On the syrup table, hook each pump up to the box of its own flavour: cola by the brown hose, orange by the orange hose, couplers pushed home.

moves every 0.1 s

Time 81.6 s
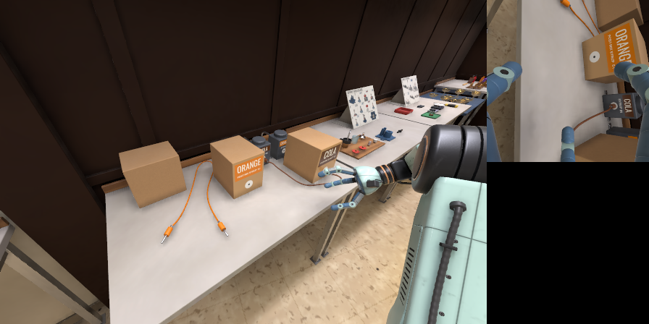C533 R575601362415551517494459591114t500435647i556533647m444533647e574530295

B504483500
B505480500
B506478500
B506476500
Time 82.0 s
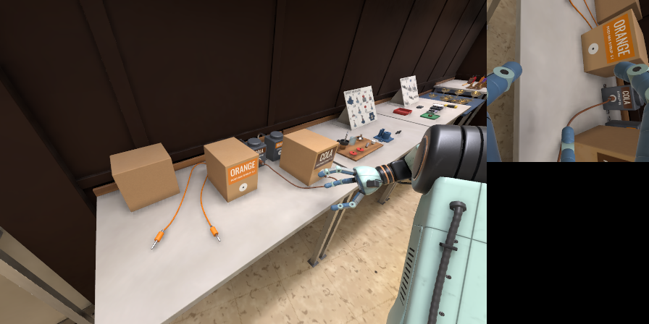C533 R575601362415551517494459591114t500435647i556533647m444533647e574530295

B507473500
B507472500
B508470501
B508468501
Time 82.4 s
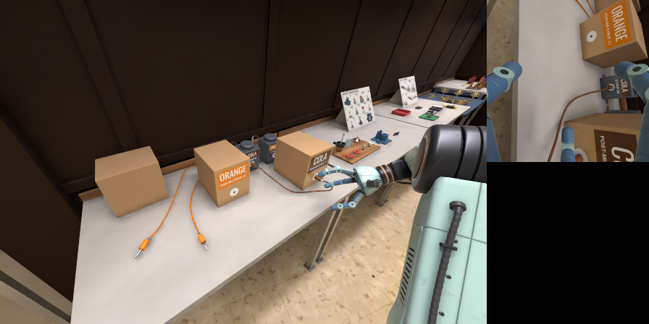C533 R575601362415551517494459591114t500435647i556533647m444533647e574530295

B509466500
B509465500
B509464500
B510463500
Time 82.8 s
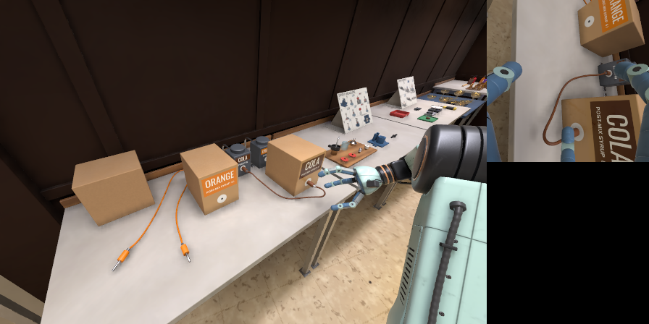C533 R575601362416551517494459591114t500435647i556533647m444533647e574530295

B510462500
B510461500
B510461500
B511460500
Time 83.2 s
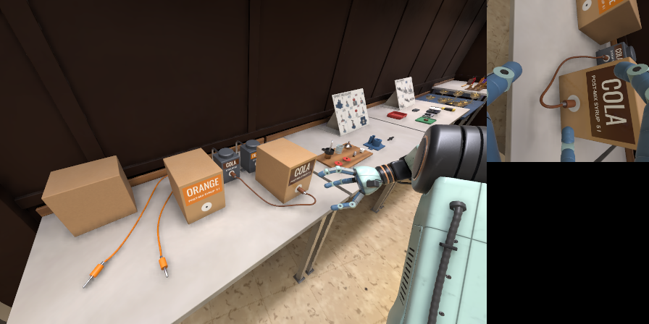C533 R575601362415551517494459591114t500435647i556533647m444533647e574530295

B511459501
B510459501
B510460500
B510461500
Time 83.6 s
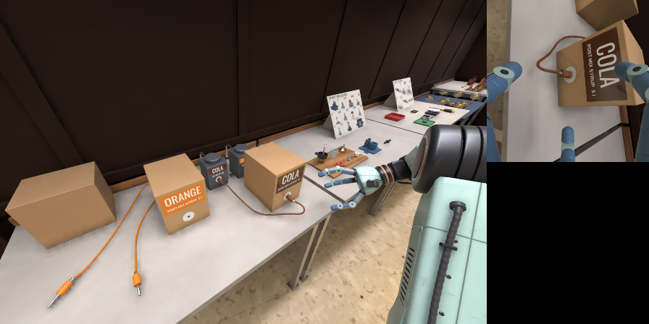C533 R575601362415551517494459591114t500435647i556533647m444533647e576530296

B510462500
B510462500
B510463500
B510463500
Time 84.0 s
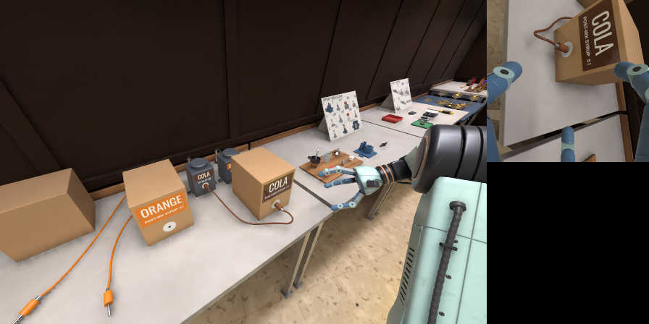C533 R575601362415551517494459591114t500435647i556533647m444533647e576530296

B509465500
B508466500
B508468500
B508470500
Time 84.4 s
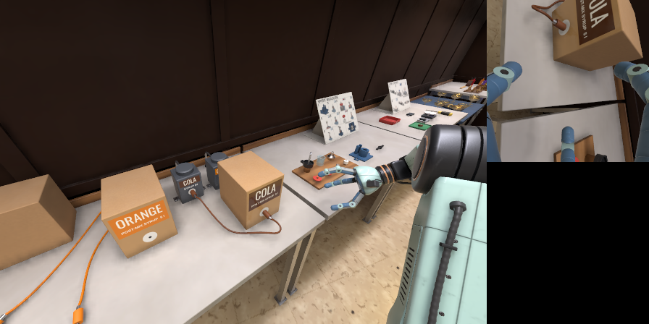C533 R575601362415551517494459591114t500435647i556533647m444533647e574530295

B508472501
B507474501
B506476500
B505478500
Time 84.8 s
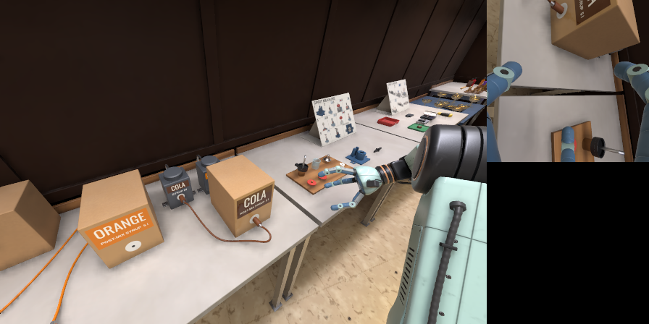C533 R575601362415551517494459591114t500435647i556533647m444533647e574530295

B505481500
B505484500
B504486500
B503488500
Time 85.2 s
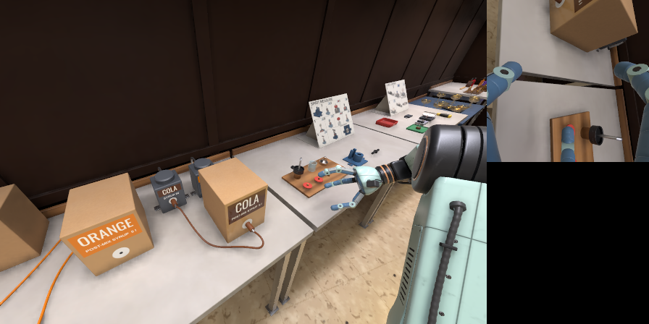C533 R575601362415551517494459591114t500435647i556533647m444533647e574530295

B502491500
B501494500
B501496500
hold
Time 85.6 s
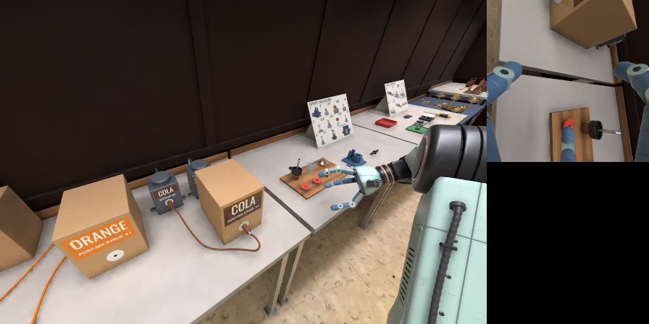C533 R575601362415551517494459591114t500435647i556533647m444533647e574530295

hold
hold
hold
hold
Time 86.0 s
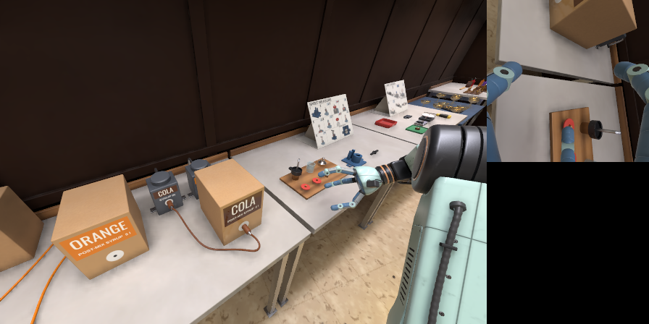C533 R575601362415551517494459591114t500435647i556533647m444533647e574530295

R490501504498498498500
R480501508496496496500
R470502513494495494500
R465502516494495494500
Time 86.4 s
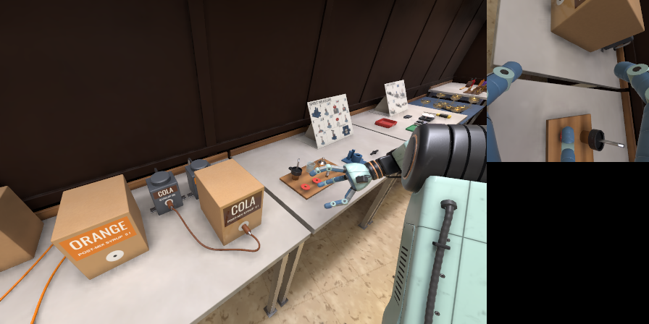C533 R567602365418556510487464593114t500435647i556533647m443533647e570530297

R460502520493494495500
R458503524493495497500
R457504526492495499500
R458504527492496502500
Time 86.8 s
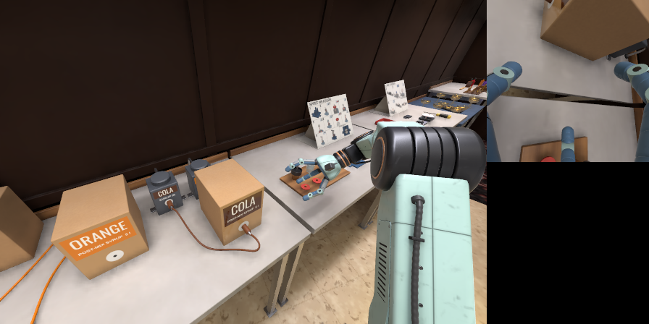C533 R552603374420560499479474594114t500435647i556533647m443533647e564534304

R458506527492496504500
R458509525491496506500
R457513520491496506500
R458516515492496506500
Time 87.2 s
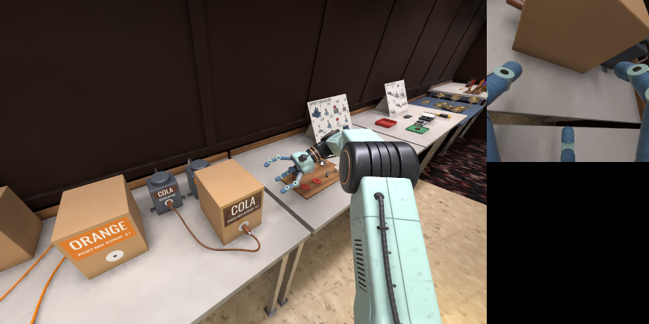C533 R531607385417553484473487595114t500435647i556533647m443533647e560547316

R462517507494497505500
R469518501495498503500
R477516497497499502500
R484514495
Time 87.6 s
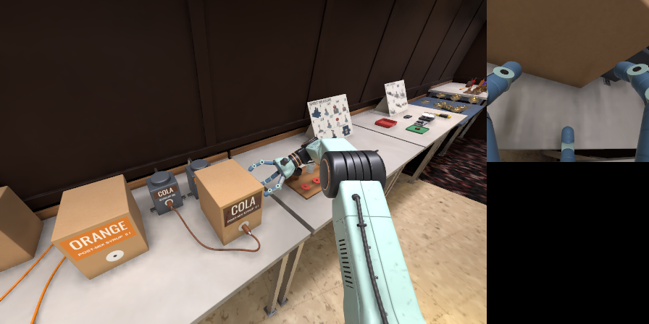C533 R518614387416548476469493595114t500435647i556533647m443533647e555554321

R492508496
hold
hold
hold
hold
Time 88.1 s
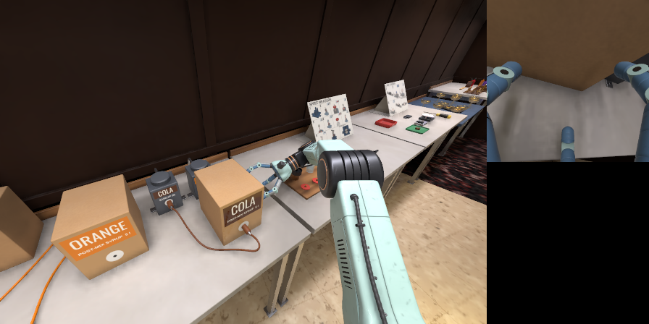C533 R515616386415547476470493595114t500435647i556533647m443533647e554554321

R495500496
R489500493
R488500492
R489500493500499500500
